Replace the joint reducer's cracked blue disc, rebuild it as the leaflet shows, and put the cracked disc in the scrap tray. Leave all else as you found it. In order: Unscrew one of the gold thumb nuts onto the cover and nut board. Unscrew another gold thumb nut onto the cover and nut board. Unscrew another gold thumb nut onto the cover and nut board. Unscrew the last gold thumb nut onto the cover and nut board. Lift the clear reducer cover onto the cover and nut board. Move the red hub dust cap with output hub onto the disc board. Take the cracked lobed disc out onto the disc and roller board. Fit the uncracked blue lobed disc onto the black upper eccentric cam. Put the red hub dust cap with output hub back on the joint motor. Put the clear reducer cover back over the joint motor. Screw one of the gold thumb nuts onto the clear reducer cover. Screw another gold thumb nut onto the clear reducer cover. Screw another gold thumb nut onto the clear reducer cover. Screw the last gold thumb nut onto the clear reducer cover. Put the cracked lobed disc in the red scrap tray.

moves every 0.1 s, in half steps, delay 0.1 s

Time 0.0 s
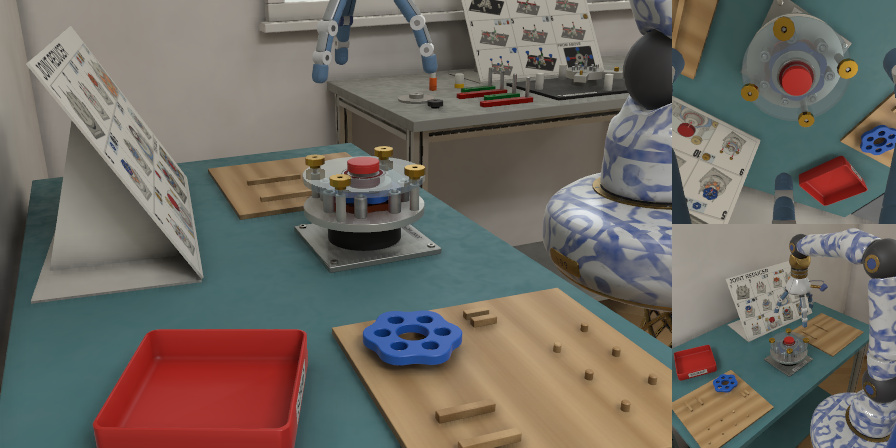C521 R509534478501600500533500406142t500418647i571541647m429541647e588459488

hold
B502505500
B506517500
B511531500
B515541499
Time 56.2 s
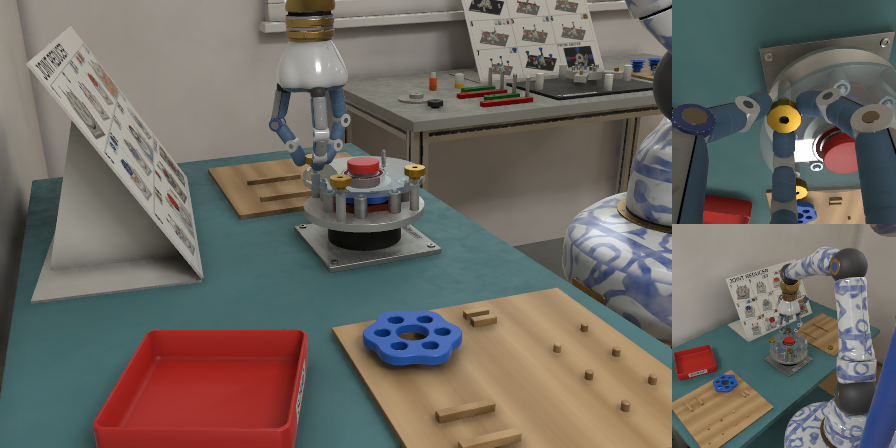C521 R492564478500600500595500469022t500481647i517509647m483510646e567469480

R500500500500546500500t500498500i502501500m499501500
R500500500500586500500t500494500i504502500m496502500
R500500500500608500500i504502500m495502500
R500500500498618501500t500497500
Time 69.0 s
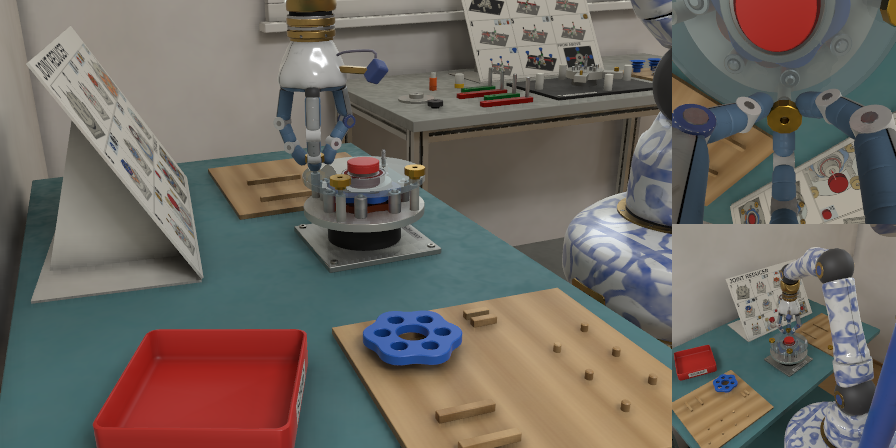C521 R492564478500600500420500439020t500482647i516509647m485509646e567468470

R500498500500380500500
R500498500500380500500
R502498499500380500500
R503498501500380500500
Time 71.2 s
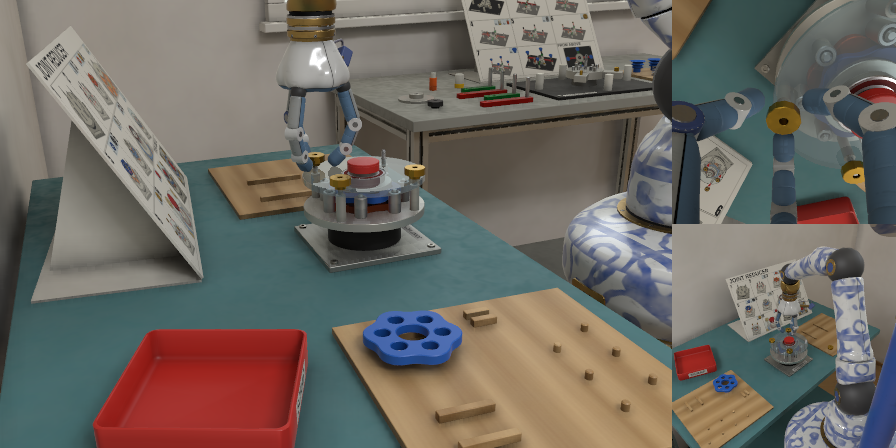C521 R492563478500600500546500411033t500475647i521512647m478512647e567468477

R500500500498620501500
R500500500498622501500
R500500500499620498500
R502500499499620498500
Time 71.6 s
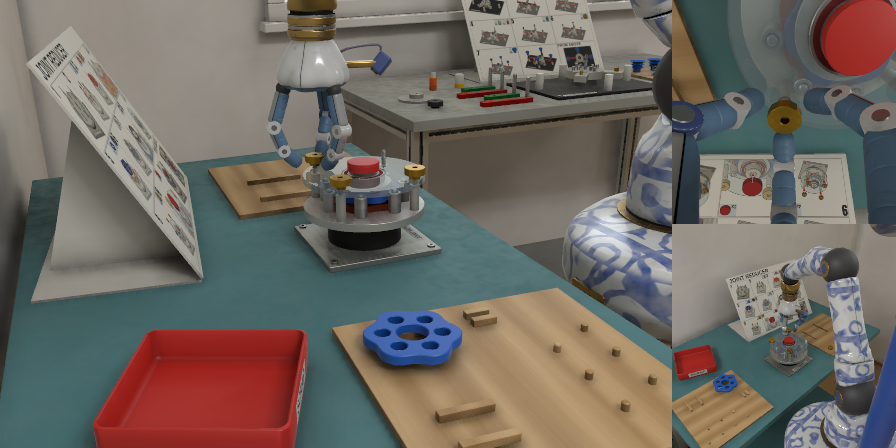C521 R492563478499600500460500408034t500475646i521513647m479512646e567468473

R500500500500620500500
R500500500498620501500
R500500500498620501500
R500500500500620500500
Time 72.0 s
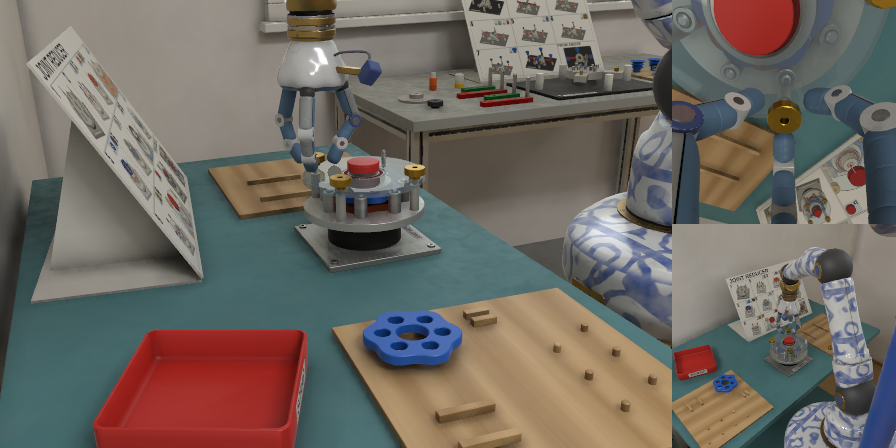C521 R492563477500600500404500474034t500475646i521513647m479512646e567468468

R500500500499622498500
R500500500498620501500
R500500500498620501500
R502498499500622500500
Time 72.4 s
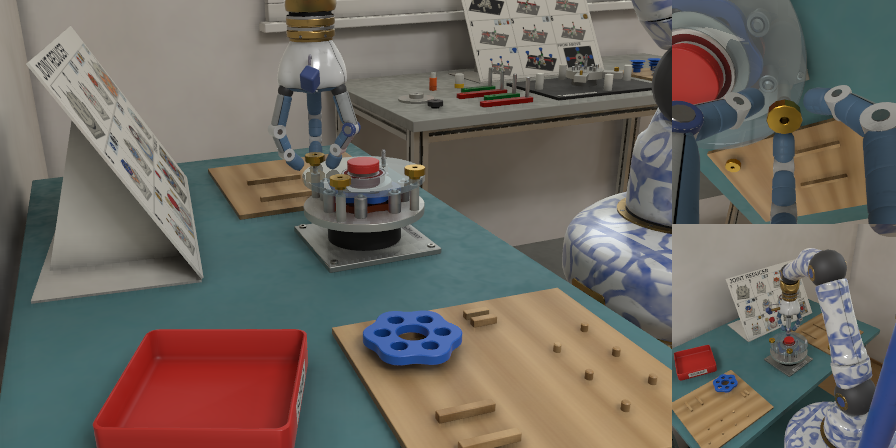C521 R492563478500600500420500560034t500475646i521513647m479512646e566468464

R500500500500618500500
R500500500500620500500
R500500500500622500500
R500500500500622500500
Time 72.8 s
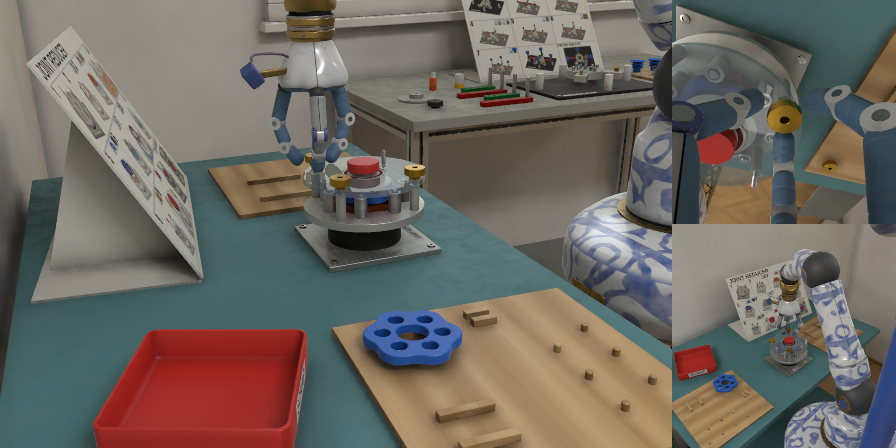C521 R492563478501600500496500600034t500475646i521513647m479512646e565469460

R500500500498616501500
R500500500498610501500
R500500500500582500500
R500500500500540500500
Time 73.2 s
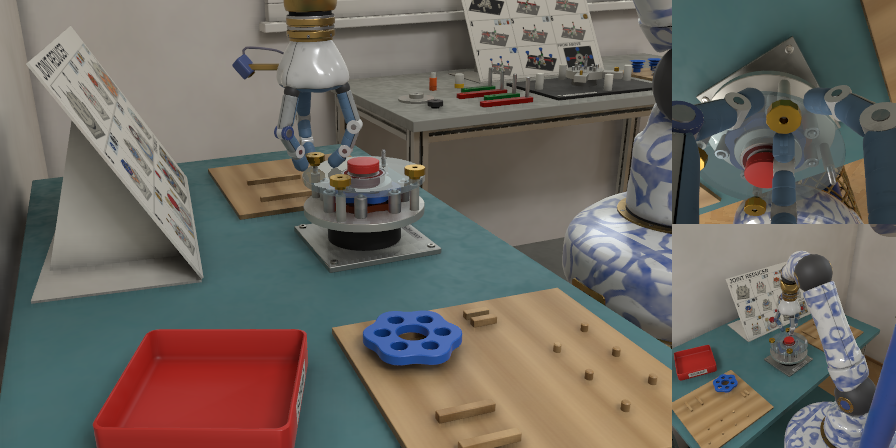C521 R492564477500600499572500570034t500475646i521513647m479512646e564470455

hold
hold
hold
Rt500505500i495497500m504498500
hold
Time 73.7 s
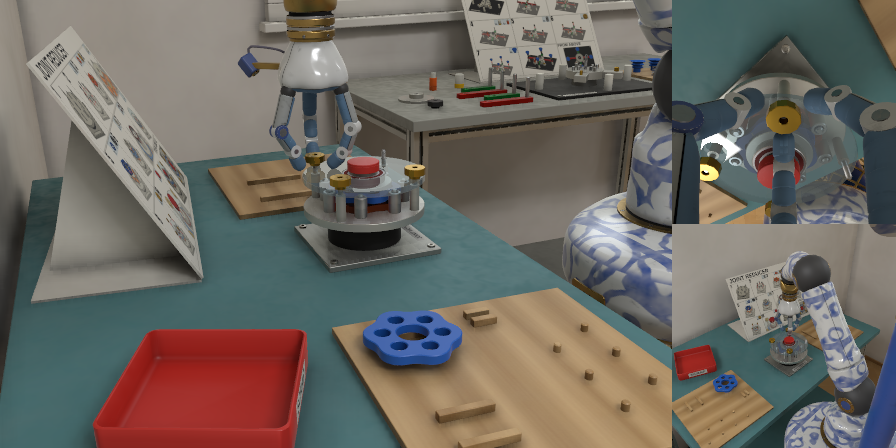C521 R492564477500600499578500562034t500475646i521513647m479512646e564471454

Rt500505500i495497500
Rt500505500i495497500m504498500
Rt500503500i499499499m504498500
Rt500499500m504498500
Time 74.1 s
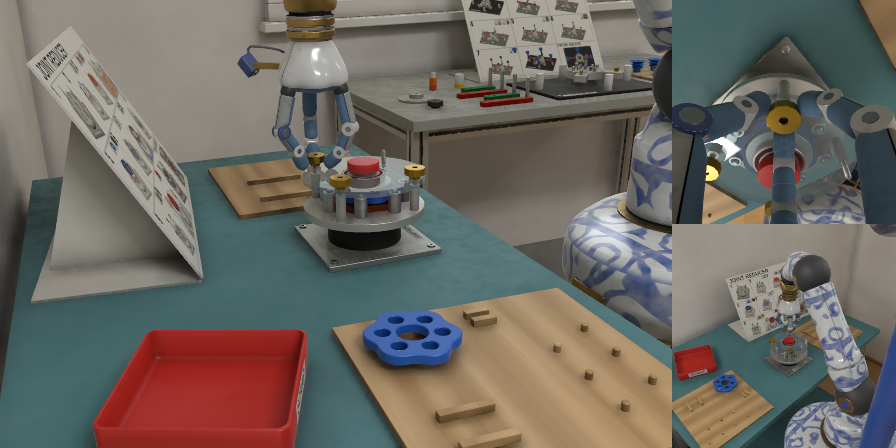C521 R492563477500600500578500562023t500481647i517510648m483510647e564471454

Rt500504498i494496497m503498498
Rt500509496i488492494m509495495
Rt500512495i485491493m511493494
Rm511493494
R502498499502476499500
R502498499502432499500
R500498500500400500500t500511495i486491493m512494494
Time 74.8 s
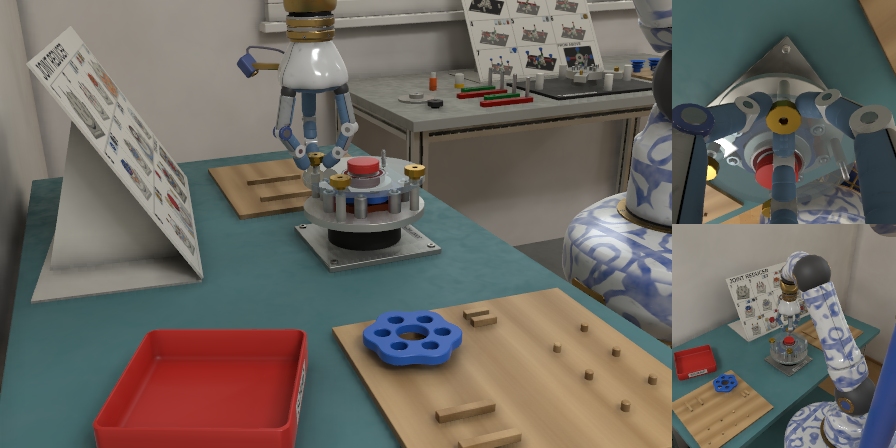C521 R492564477500600500574500568020t500482646i516510647m484508646e564471454

R500498500500384500500t500513494i484490491m514493492
R502498499500380500500t500514493i483488490m516492491
R502498499500380500500i483488490m517492491
R500498500500380500500
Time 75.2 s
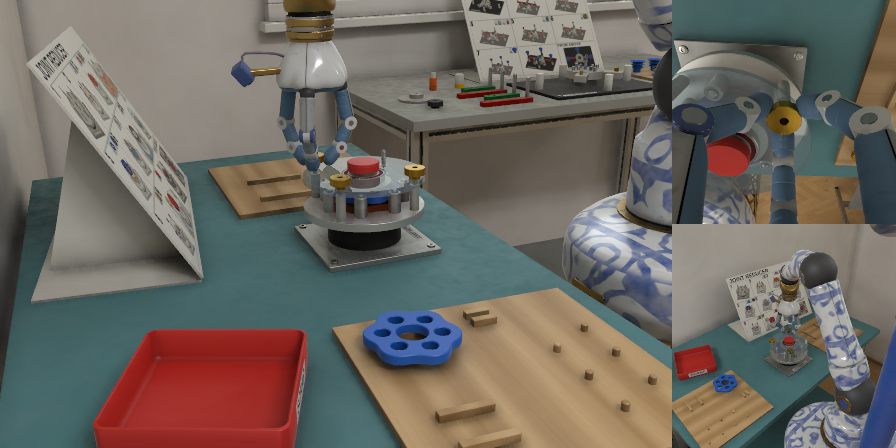C521 R492564477500600500502500600020t500482646i515510647m484509646e565469459

R500498500500380500500
R500498500500378500500
R500498500500378500500
R501498502502380499500
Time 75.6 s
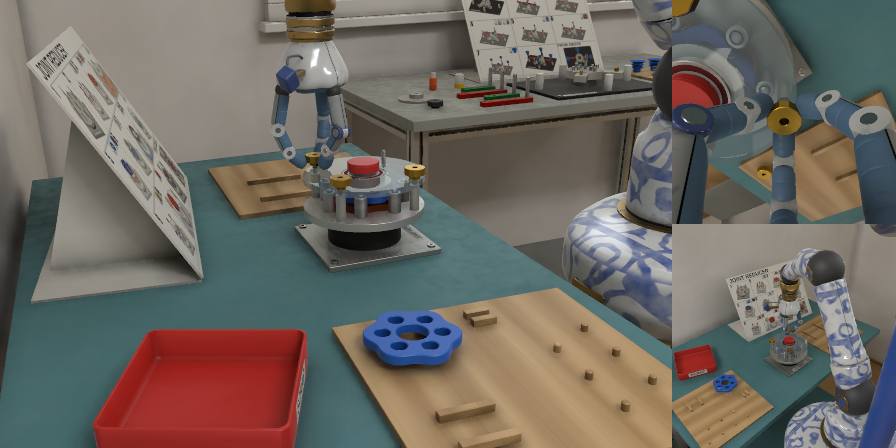C521 R492564477500600500423500564020t500482646i515510647m484509646e566468463

R500498500502380499500
R500498500500380500500
R500498500500380500500
R501498502500378500500
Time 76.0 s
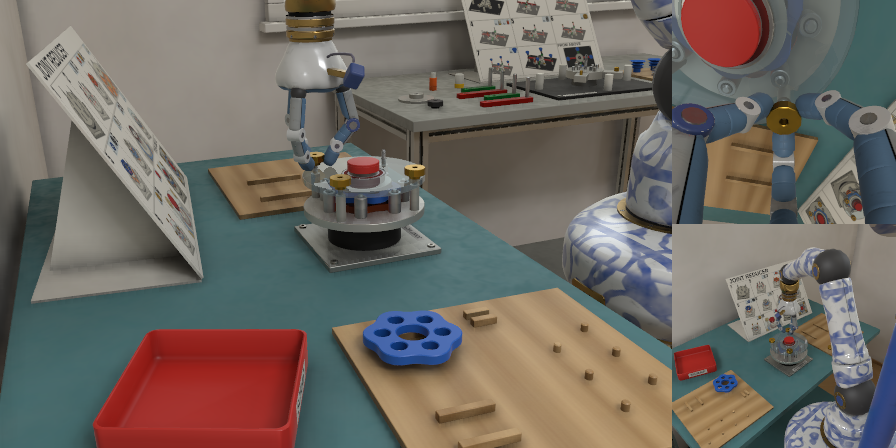C521 R492564477500600500402500480020t500482646i515510647m484509646e566468468

R500498500500380500500
R500498500500380500500i483487490m517491490
R500498500501380502500
R500498500501380502500
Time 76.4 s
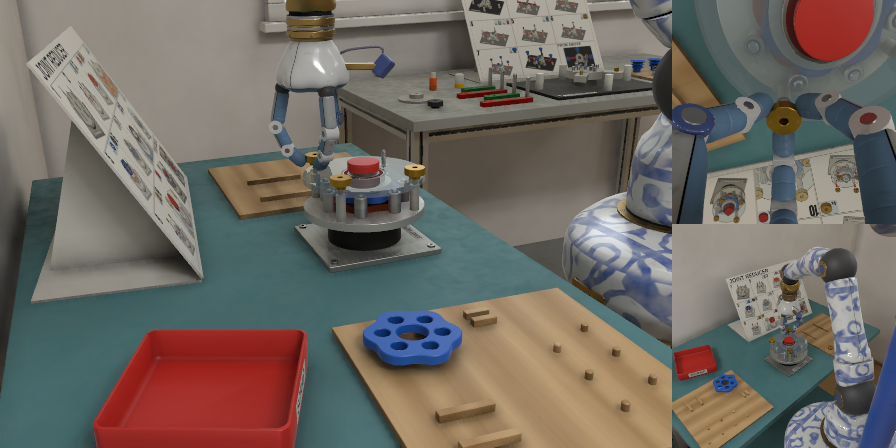C521 R492564477500600500455500411020t500482646i515510647m484509646e567468472

R501498502502380499500
R501498502502378499500
R500498500501380502500
R500498500501382502500
